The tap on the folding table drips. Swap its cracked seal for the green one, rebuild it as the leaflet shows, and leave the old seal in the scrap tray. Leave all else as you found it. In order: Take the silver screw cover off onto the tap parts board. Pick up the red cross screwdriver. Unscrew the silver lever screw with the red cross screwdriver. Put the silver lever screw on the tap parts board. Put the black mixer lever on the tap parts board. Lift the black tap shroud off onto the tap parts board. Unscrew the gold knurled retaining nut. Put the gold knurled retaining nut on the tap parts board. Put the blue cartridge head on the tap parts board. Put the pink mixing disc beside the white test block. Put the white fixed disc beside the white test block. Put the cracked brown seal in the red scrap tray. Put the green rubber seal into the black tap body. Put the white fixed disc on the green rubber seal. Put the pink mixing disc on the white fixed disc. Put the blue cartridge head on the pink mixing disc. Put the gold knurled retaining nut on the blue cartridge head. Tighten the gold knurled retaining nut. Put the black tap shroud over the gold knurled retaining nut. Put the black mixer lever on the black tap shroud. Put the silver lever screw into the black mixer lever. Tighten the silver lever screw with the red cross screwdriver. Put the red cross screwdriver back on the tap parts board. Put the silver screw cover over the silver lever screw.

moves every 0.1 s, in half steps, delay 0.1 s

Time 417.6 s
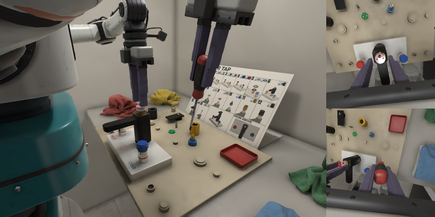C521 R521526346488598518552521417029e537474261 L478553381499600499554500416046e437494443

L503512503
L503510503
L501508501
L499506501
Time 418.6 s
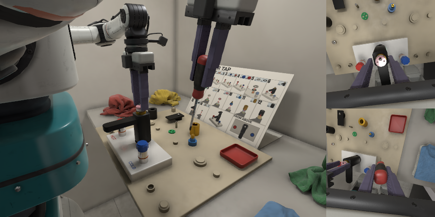C521 R521526346488598518552521417029e537474261 L479557382499600499554500416046e437496444

hold
L500500500500500500467
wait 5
L500498500
hold
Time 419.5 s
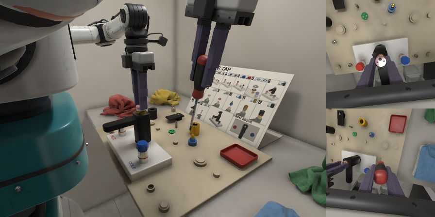C521 R521526346488598518552521417029e537474261 L479557382499600499554500416030e437496444

L501496499
L501494499
L500494500
L500494500
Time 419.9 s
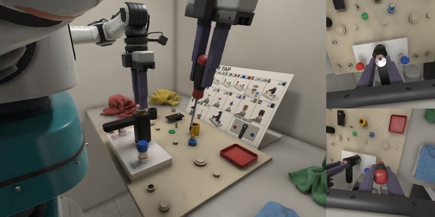C521 R521526346488598518552521417029e537474261 L479556382499600499554500416030e437496444

L500494500
L499494501
L499494501
L500496500
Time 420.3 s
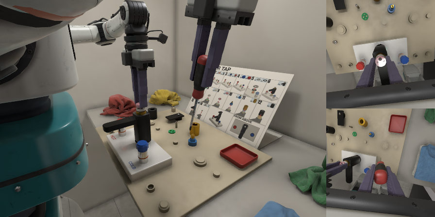C521 R521526346488598518552521417029e537474261 L479555382499600499554500416030e437495444

L500494500
L500492500
L501492499
L501494499
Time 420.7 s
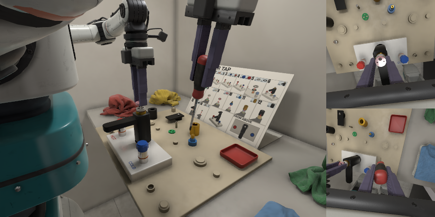C521 R521526346488598518552521417029e537474261 L479553382499600499554500416030e437494444

L500496500
hold
hold
L499494499
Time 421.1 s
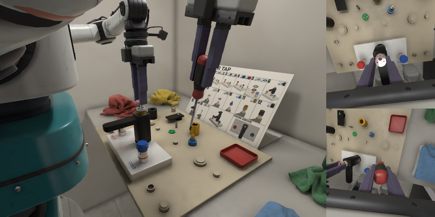C521 R521526346488598518552521417029e537474261 L479552382499600499554500416030e437494444

L499488501
L498486510
L497490523
L495498535
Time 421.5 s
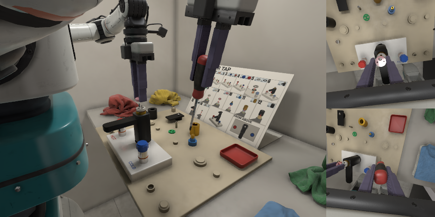C521 R521526346488598518552521417029e537474261 L479550384499600499554500416030e436493444

L493504548
L493506556
L494506561503498500500e451502519
L493510562e450502517
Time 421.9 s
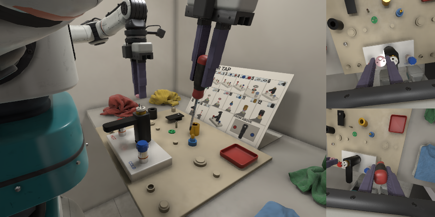C521 R521526346488598518552521417029e537474261 L477551395499600499554500416030e428495448

L492512563
L490514562
L490518559
L490526556
